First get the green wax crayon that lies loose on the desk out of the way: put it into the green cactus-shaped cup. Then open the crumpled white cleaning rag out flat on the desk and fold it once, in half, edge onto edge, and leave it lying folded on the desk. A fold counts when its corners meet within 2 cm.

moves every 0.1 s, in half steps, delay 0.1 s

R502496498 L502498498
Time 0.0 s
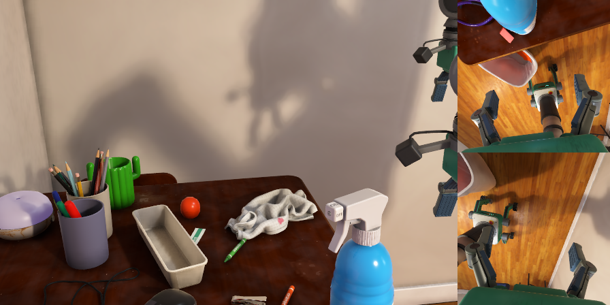C521 R611574503500600500496500600116e659467457 L572584394500600500496500600116e634491349

B501496500
B503486501
B507472502
B510458502
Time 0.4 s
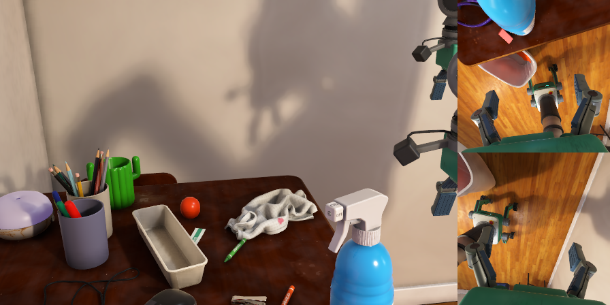C521 R610573505500600501495499600116e659467459 L571584395500600501495499600116e633491351

B513448503
B514441503
B515439503
B514440503
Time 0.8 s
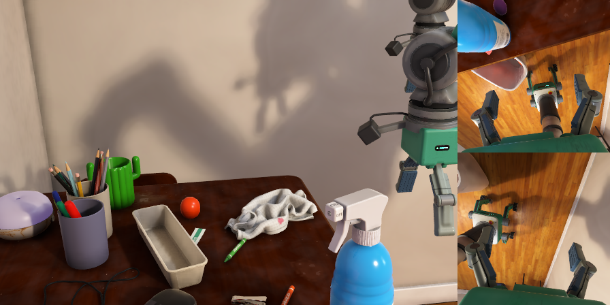C521 R603574528500600500495500600116e652467480 L565585418500600500495500600116e628492372

B513446503
B512454503
B509465502
L503496488 B506477501
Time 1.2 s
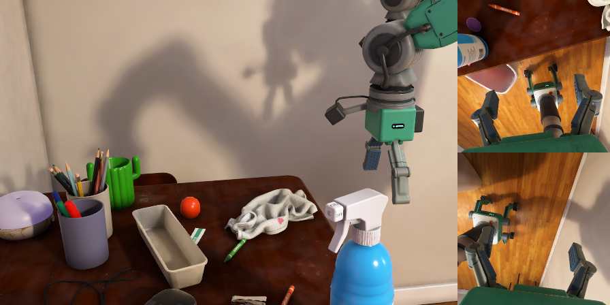C521 R595574550500600499494501600116e645467501 L558584439500600499494501600116e621491393

B503490501
B506494501
B514489501
B525481501
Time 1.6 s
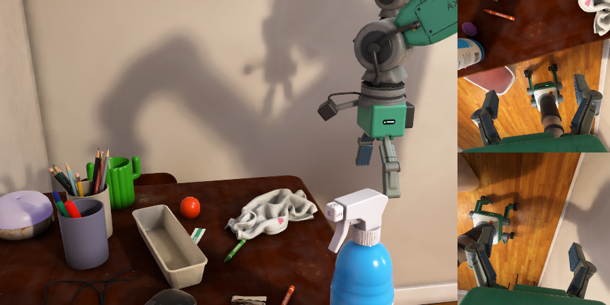C521 R593573552500600500494500600116e643467505 L556584442500600500493500600116e619491397

B534473502
B542466503
B548462504
B552461504
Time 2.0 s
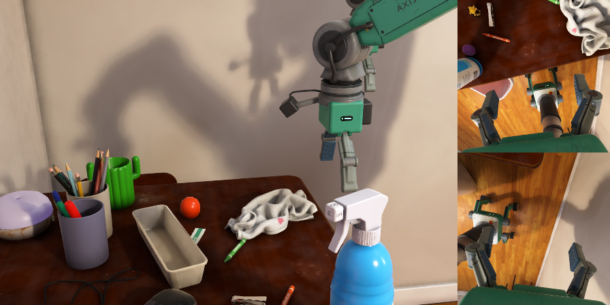C521 R576573562500600500493500600116e628467516 L540584452500600500493500600116e605492408

B553461504
B553461504
B551463504
B547465503
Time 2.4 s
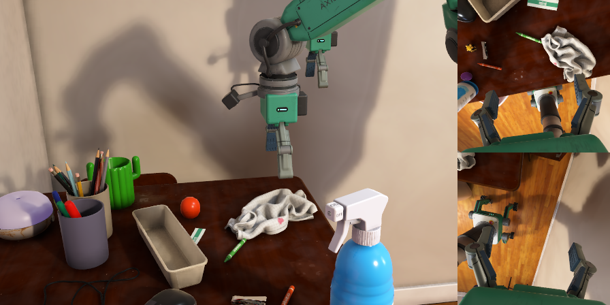C521 R552574577500600500492500600116e605467531 L517584466500600500492500600116e583491422

B541469503
B533475502
B523483502
B513490501
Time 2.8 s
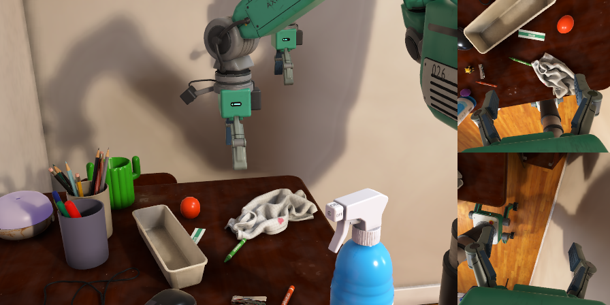C521 R534574587501600500491501600116e586466541 L500585476501600499491501600116e565491432

hold
hold
hold
hold
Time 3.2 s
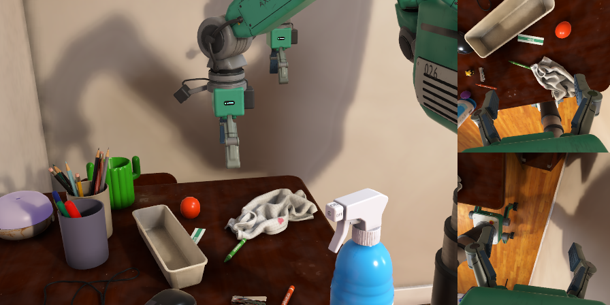C521 R532573587500600500491500600116e583466542 L498584476500600500491500600116e562491434

hold
hold
hold
hold
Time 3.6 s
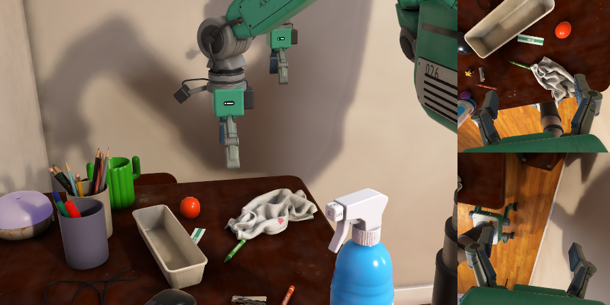C521 R532574588500600500491500600116e582467543 L498584477500600500491500600116e562491435

hold
hold
R492508455500490500481 L515494483500512500481
R479520410500480500462e501504484 L531490468500524500462
R475524386502476500500e504498498 L538488457502530500500
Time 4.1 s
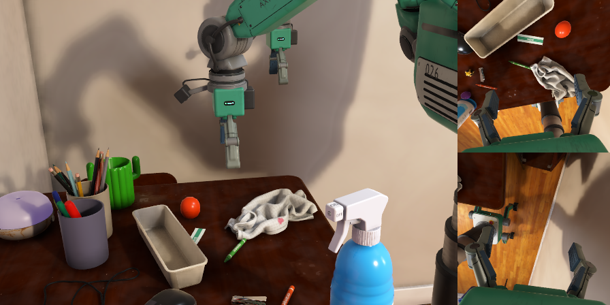C521 R531575585500600499488501599116e582467542 L499584476500600499494501600116e562490434

R473522385500476502460e499496516 L538488457500528500460
R473524389498476502462e489502515 L536488459500528500460
R473524391498476502466e479508508 L535490463500530500461
R473524389500476500500e472512502 L535490461500530500500
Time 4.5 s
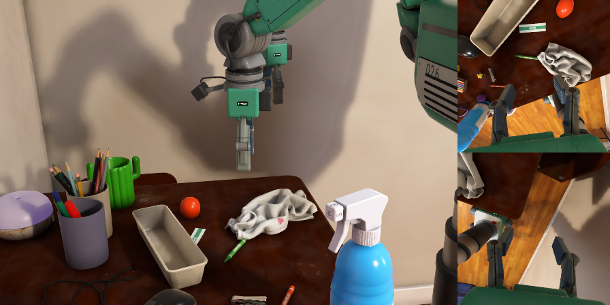C521 R525580562500600501471500596061e583467542 L506582467500600500515500599066e566485425

R473524387500476500488e466518497 L535488461500528500479
R475524390498476502500e460522499 L535488461500528500500
R475526390498476502496e456526498 L535490461500530500496
R473524391498476502500e453532492 L535488461500530500500
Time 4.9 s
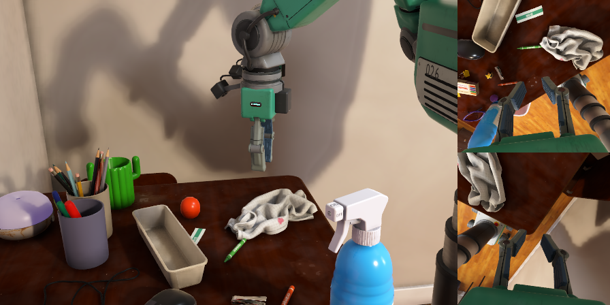C521 R519586539500600501455499589030e577470541 L513581459500600500535500594032e571481415

R473524391498476500500e451538484 L537490461500528498500
R473524391498476500500e449542484 L535488461498528500500
R475526392498476502500e445548483 L535490463498528500500
R475526392498476502500e445552481 L535488463500528500500
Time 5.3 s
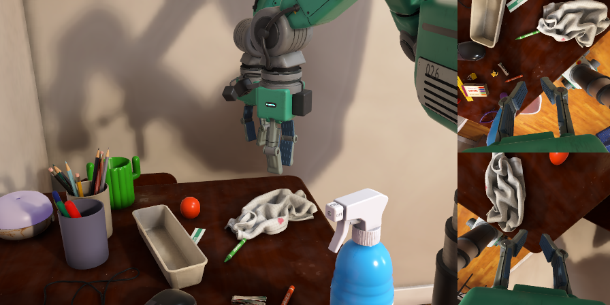C521 R513592516501600501440500580026e568477538 L520579451499600500554500584028e576478405

R473524391500476502500e443560481 L535488463500530498500
R473526393500474500500e439568485 L535490463498530498500
R473526395498474500500e439578485 L535490463498528500500
R475526396498476500500e441586481 L535488465500528500500
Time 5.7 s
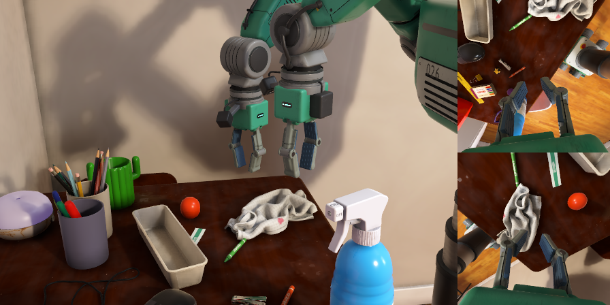C521 R507598493500600501427499568026e557488534 L527577443500600500571500570028e581477395

R475530396500478502500e444598475 L537488465500528500500
R474540399500478502500e449612468 L535484467500528500500
R475554410502478500500e457630460 L531482468498526500500
R480572424504482498500e468646455 L526474474498522500500
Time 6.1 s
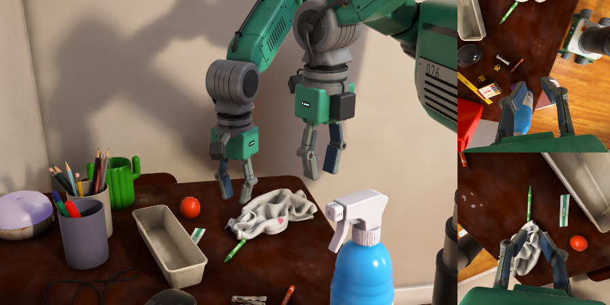C521 R501605471500600501416500555026e546508529 L534575435499600501584500555028e588477385

R485582443506486497500e484650452 L522472482498516498500
R494558471e495600465 L513480491500508498500
R501522492e501542486
hold
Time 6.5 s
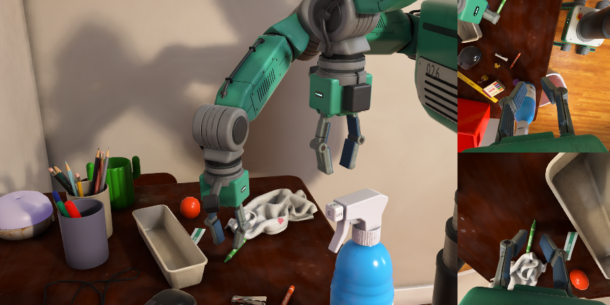C521 R497619458503600505411500546026e542534520 L538571430500600501590500544028e593477379

hold
L502496504
R502498504 L502496502
R501496506 L502494502
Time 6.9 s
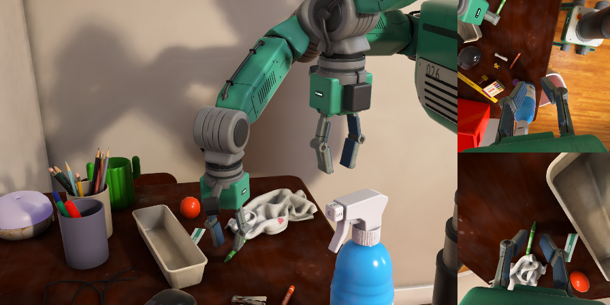C521 R497619458502600505411500546026e542534521 L538571430500600500590500544028e594477379

R503494506 L504492504
R503496506
hold
hold
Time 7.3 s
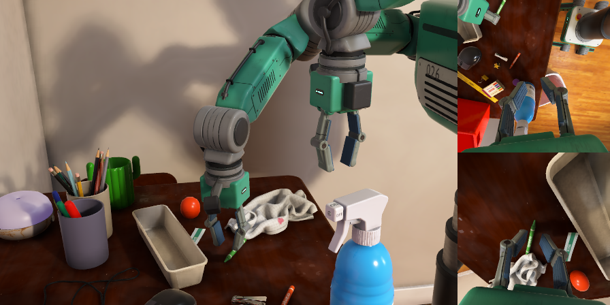C521 R497619459502600505411500546026e542533521 L539570430500600500590500544028e594477379

hold
hold
R504502500
R504506500
R504508500500498500500
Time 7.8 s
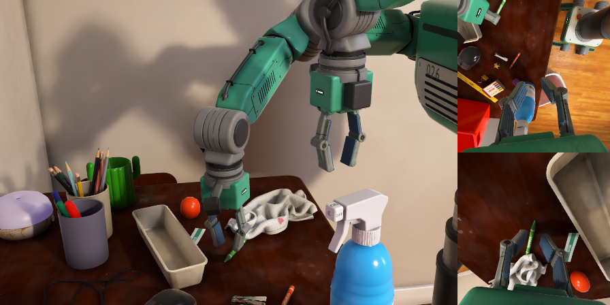C521 R497620458502600505411500546026e542534521 L538570430500600500590500544028e594477379

R502508500
R504508498
R504508498e500522500
R504508500e496526504
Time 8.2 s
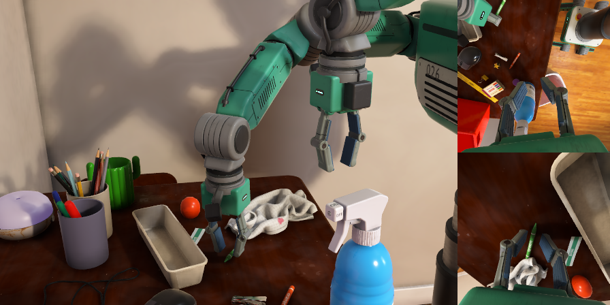C521 R497623458502600505411500545026e542536520 L538570430500600500590500544028e594477379

R502508504
R500508504
R502508502
R504508502
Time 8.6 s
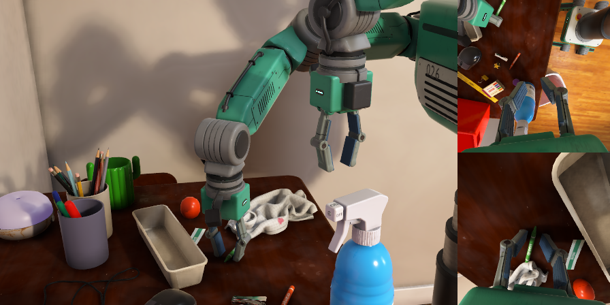C521 R497625458502600505411500545026e541539521 L538570430500600500590500544028e594477379

R502508504
R502496504
hold
hold
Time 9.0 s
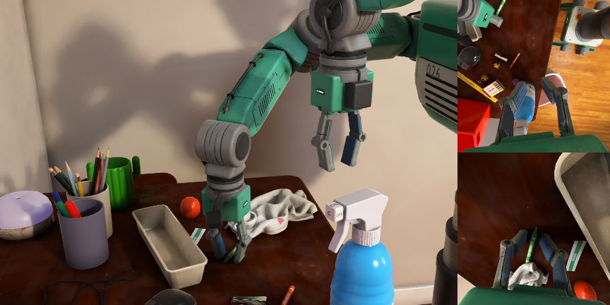C521 R497625458502600505411500545026e541539521 L539570430500600500590500544028e594477379

R504498502
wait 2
R502498502500500500474
hold
R502500502
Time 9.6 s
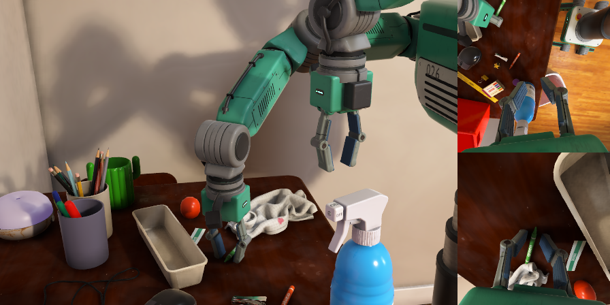C521 R497625458502600505411500545026e541539521 L538570430500600500590500544028e594477379

hold
hold
hold
R504498504
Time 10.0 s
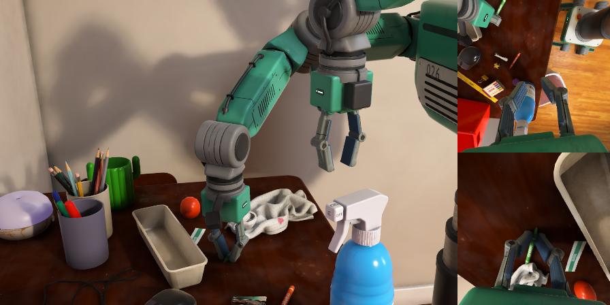C521 R497626458502600505411500545008e541539521 L539570430500600500590500544028e594477379

Re493520507
Re489532513
Re491532511
R502490502e493528511
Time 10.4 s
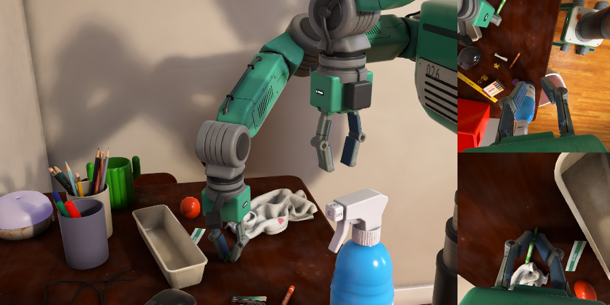C521 R498626458502600505411500545008e540542523 L538570430500600500590500544028e594477379

R502460502e493506511
R502428504e495474510
R497408508498502502500e497452518
R493406515494508503500
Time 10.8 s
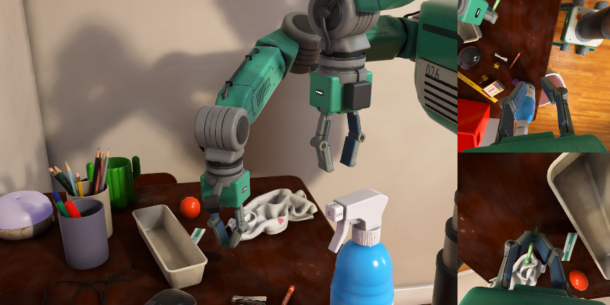C521 R497616458502600505411500545008e538541527 L538570430500600501590500544028e594477379

R477410532487516509500
R462412547481526514500
R453416558476532518500
R446422566474536520500
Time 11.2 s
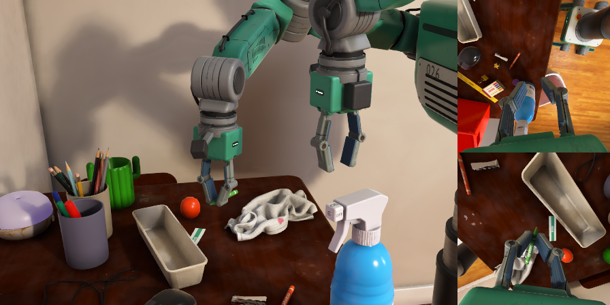C521 R491598465493600495418498557008e536526538 L538570430500600501590500544028e594477379

R440432571474536524500
R436440575474536526500
R433450579475536530500
R429460582479534532500e514462567
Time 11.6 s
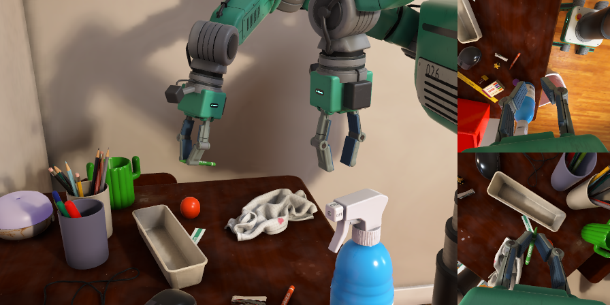C521 R478585480473594481436497577008e536512558 L538570430500600500590500544028e594477379

R427470584481534537500e516466553
R425476586483532537500e515470541
R425476586485532539500e516472527
R425476586485532539500e512482519
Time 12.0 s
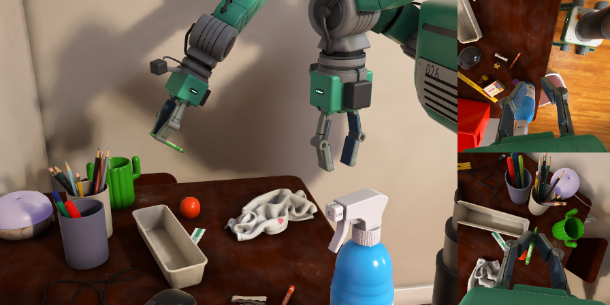C521 R462579497445581479458495590008e540503571 L538570430500600500590500544028e594477379

R427478586483534537500e504494518
R427480584485532537500e494514522
R424490574487528533500
R425504558488524527500
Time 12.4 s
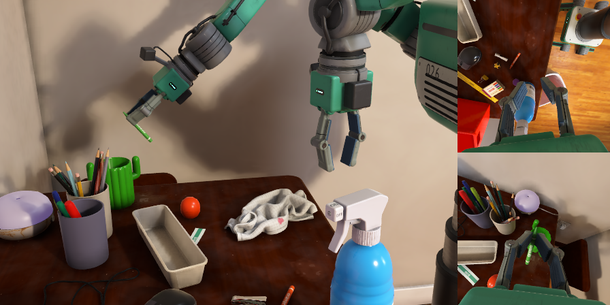C521 R447575515422562486480497598008e541501576 L539570430500600500590500544028e594477379

R431520530493514517500
R445532509497506508500
R468524499
hold
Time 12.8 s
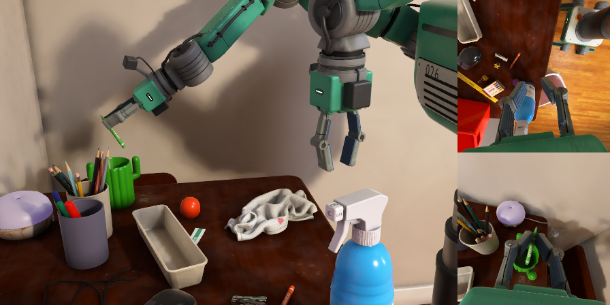C521 R433581520416553490489500599008e536511576 L538570431500600500590500544028e594477379

hold
hold
hold
hold
R502498498
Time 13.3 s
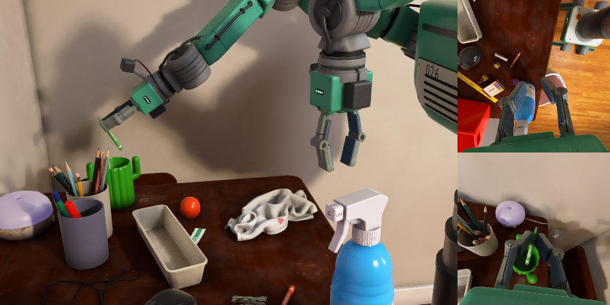C521 R433581520416553491489500599008e536513575 L538570430500600500590500544028e594477379

R502496498
R502496498
hold
hold
R502500502
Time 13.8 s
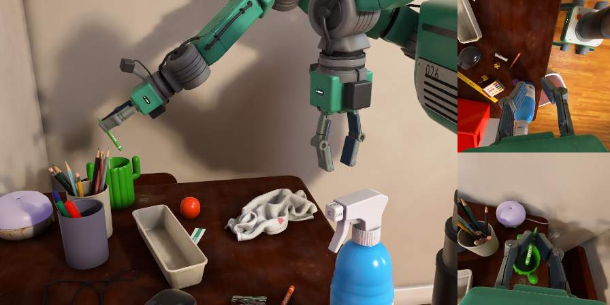C521 R433581519416553491489500599008e536513575 L538570430500600500590500544028e594477379

R502522502
R502544500
R502558500
R500556500
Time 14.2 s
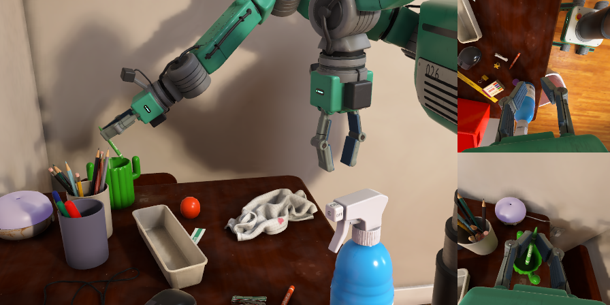C521 R432587519416553491489500599008e534516574 L538570430500600500590500544028e594477379

R502556500
R502552500
R502534502
R502510502500500500514
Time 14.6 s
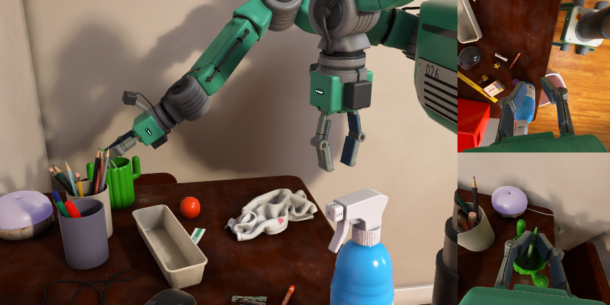C521 R432599519416553491489500599008e532524573 L538570430500600500590500544028e594477379

hold
hold
hold
hold
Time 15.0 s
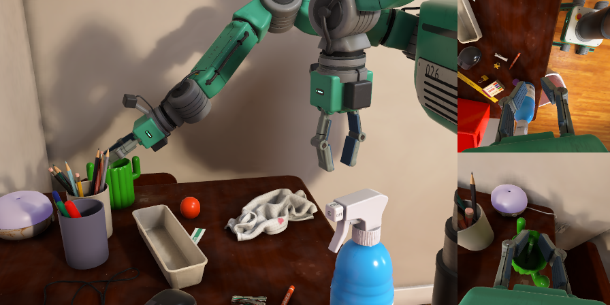C521 R432600519416553491489500599023e531526573 L538570430500600500590500544028e594477379

hold
hold
hold
R524462504
R546428506 L502496502
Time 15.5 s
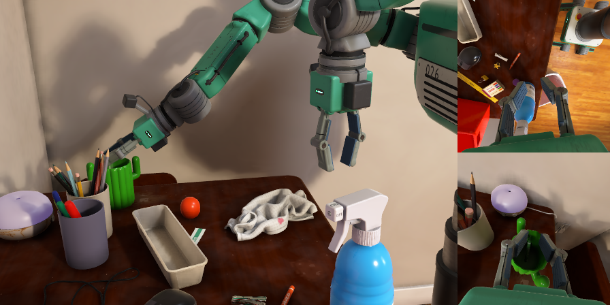C521 R432600519416553491489500599023e531526573 L538570430500600500590500544028e594477379

R560410507501502494500 L499492508500504500500
R564418507501502484500 L495488516500508500500
R566430508505502468500e532432521 L482482527500514500500
R572444504506500454500e526456528 L475474538500520500500
